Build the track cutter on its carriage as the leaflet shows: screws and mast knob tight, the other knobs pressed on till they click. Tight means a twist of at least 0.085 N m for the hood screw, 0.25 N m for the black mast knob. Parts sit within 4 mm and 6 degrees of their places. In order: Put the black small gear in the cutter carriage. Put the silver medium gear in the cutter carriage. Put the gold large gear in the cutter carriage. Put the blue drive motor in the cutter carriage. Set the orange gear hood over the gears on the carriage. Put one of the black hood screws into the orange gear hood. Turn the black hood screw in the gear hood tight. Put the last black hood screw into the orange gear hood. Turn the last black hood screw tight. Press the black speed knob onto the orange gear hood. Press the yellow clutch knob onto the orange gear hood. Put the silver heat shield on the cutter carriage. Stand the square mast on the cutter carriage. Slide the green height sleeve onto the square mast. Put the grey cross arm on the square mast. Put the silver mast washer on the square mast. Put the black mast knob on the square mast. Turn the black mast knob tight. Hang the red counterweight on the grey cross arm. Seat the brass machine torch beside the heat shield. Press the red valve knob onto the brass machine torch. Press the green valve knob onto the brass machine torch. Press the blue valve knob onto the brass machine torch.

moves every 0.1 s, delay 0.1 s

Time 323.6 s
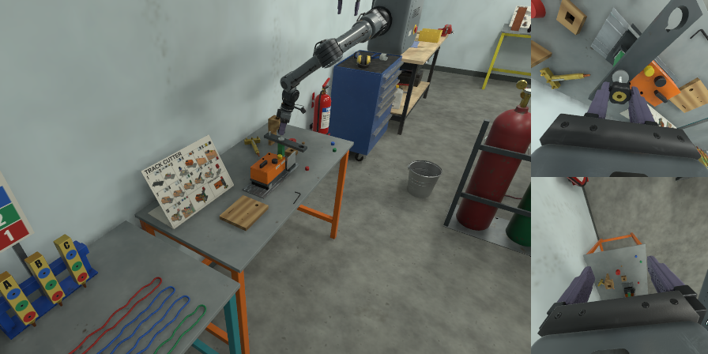C535 R622590809500600500584500445094e697512826 L518711660479598502494501400036e564594610

L500503500
L499502501
L500502500
L500502500
hold
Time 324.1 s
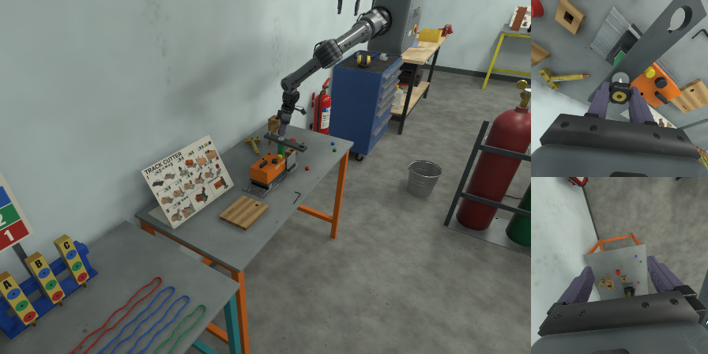C535 R622590809500600500584500445094e697512826 L518713660478598502494501400036e564595611

hold
L500500500
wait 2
L500501500
L500502500
L500503500
L500504500
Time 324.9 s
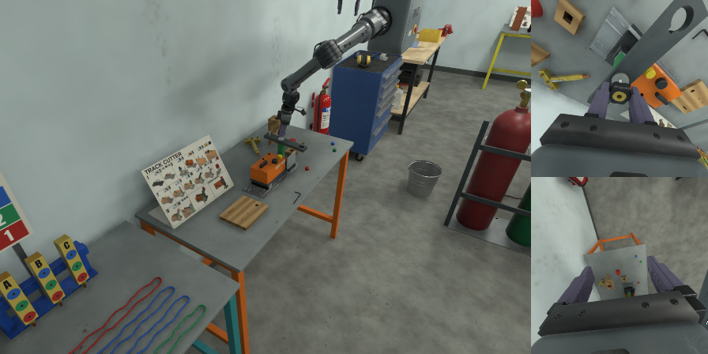C535 R622590809500600500584500445094e697512826 L518714660478598502494501400036e563596611

L500504500
L500504500e497500503
L500505500
L500505500
L501504500499500500500
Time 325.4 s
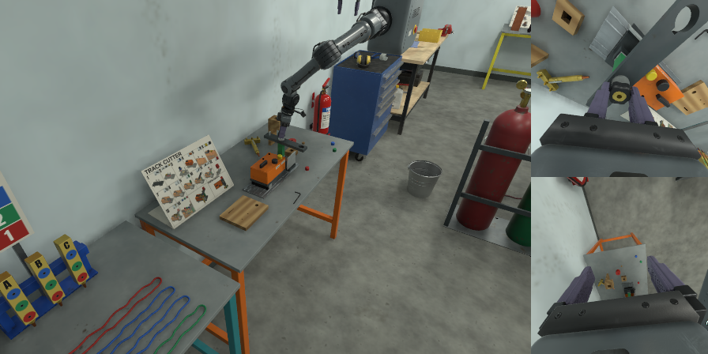C535 R622590809500600500584500445094e697512826 L518716660478598502494501400036e562597612

L501503500
L501503500
hold
L500500500
hold
